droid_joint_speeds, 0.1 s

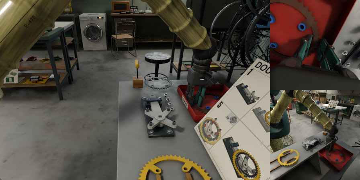R joints 139 17 -24 85 5 -51 -68, 759 -591 903, 0 0 -100, -59 81 0, 29. Torso joints 506. Base. Camera 75 -714 1312, 74 47 -48, 53 -85 0

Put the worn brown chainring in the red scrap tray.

[0.09, -0.02, -0.02, 0.01, -0.01, -0.07, 0.01, 0.69, 0.000, 0.000, 0.000, 0.00]
